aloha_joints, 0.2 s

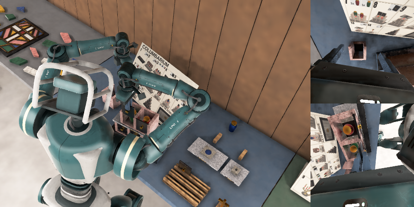R joints 121 30 -84 122 -56 93 10, 283 -67 267, 0 0 -100, -100 10 -1, 5. L joints 102 22 -91 75 -81 96 -157, 532 95 191, 1 0 -100, -51 -86 0, 104. Torso joints 347. Base. Camera -486 -507 1308, 61 25 -75, 42 -91 4
[1.778, 0.375, -1.583, 1.311, -1.407, 1.678, -2.733, 0.94, 2.114, 0.521, -1.471, 2.126, -0.979, 1.627, 0.174, 0.05, 0.347, 0.000, 0.000, 0.000]

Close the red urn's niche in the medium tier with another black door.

[1.778, 0.376, -1.583, 1.312, -1.407, 1.678, -2.733, 0.94, 2.105, 0.523, -1.477, 2.136, -0.987, 1.619, 0.177, 0.00, 0.347, 0.000, 0.000, 0.000]
